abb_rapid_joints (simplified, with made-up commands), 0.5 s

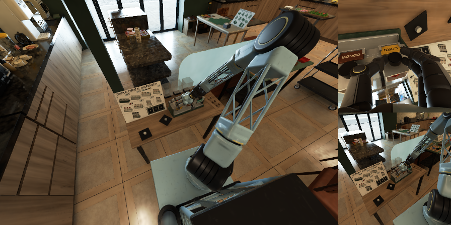R joints 56 41 37 127 25 9 -146, 620 -116 157, 35 34 -87, -11 94 32, 33, tips 0 -29 177, 30 22 177, 0 28 179, -30 103 172. Torso joints 555. Base. Camera 10 181 938, 57 -18 -80, -30 -96 0
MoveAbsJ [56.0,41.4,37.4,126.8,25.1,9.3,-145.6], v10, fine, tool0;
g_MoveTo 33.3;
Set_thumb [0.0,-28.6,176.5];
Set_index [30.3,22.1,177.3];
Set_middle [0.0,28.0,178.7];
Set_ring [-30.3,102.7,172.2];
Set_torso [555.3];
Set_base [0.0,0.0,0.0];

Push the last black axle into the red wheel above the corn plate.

MoveAbsJ [55.8,41.5,37.5,126.8,25.0,9.0,-145.4], v10, fine, tool0;
g_MoveTo 18.0;
Set_thumb [0.0,-22.6,174.7];
Set_index [30.3,21.7,176.9];
Set_middle [0.0,20.1,176.7];
Set_ring [-30.3,102.8,172.0];
